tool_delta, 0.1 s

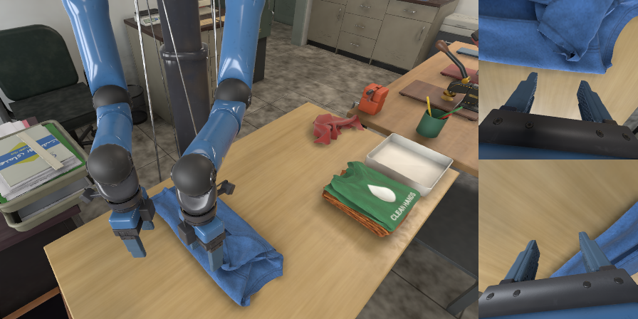R -221 563 356, 6 100 -6, -1 6 100, 65. L -72 563 320, 3 99 -11, 67 -10 -74, 65. Base. Camera 650, 0 66 75, 100 0 0

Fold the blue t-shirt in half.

R494480503502498492500 L499497501502497518500 B500500500
